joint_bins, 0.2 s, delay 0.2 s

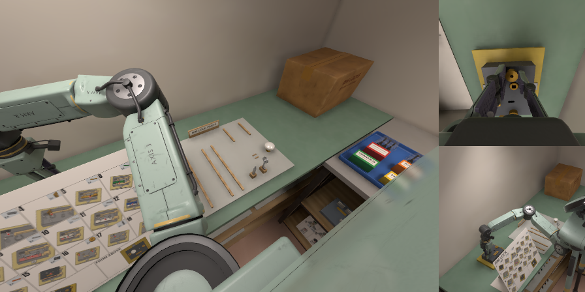R joints 13 112 -98 86 -68 83 162, 718 283 82, 1 0 -100, 100 -3 1, 23. Torso joints 607. Base. Head -30 48. Camera 225 -39 535, 58 -34 -74, -50 -87 0

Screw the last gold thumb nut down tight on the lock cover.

128 128 128 128 128 128 127 79 128 128 128 128 128 128
